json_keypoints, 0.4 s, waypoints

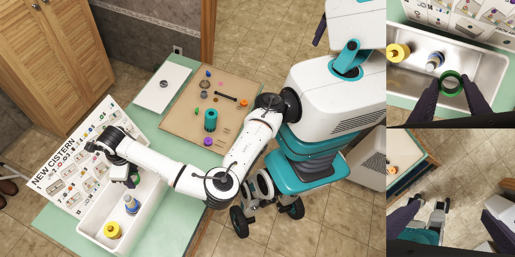R 335 -190 1179, 0 0 -100, 0 -100 0, 128. L 50 702 1021, 1 -1 -100, 94 -33 1, 46. Base. Camera -344 604 1849, 53 -16 -83, -30 -96 0
{"right": {"points": [335.3, -190.5, 1299.0, 335.3, -116.5, 1179.1, 335.3, -264.5, 1179.0]}, "left": {"points": [49.1, 703.7, 1140.9, 81.1, 691.5, 1021.3, 18.9, 713.3, 1020.6]}, "base": [0.0, 0.0, 0.000]}

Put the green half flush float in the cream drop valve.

{"right": {"points": [335.3, -190.4, 1299.2, 335.3, -116.4, 1179.2, 335.3, -264.4, 1179.1]}, "left": {"points": [21.5, 734.5, 1115.8, 48.1, 724.8, 995.9, -4.7, 743.3, 995.8]}}
